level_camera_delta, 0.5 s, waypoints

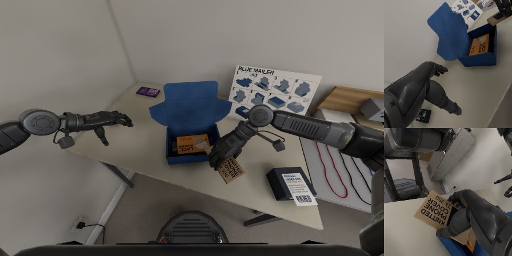R 131 491 239, 1 100 -1, -88 0 -48, 80, tips 15 -2 125, 21 93 126, 4 93 125, -13 93 121, -27 88 109. L -301 436 339, 15 98 15, -69 21 -70, 96, tips 15 13 123, 21 -104 125, 4 -106 125, -13 -106 121, -28 -105 102. Base. Head 0 49. Camera 1410, 0 76 64, 100 0 0

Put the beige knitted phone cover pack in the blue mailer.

R451498549501587500485t499518501i500490501m500495500r501496500l500501500 L500500500t500500500i500498500l500500500 B500500500 E500500
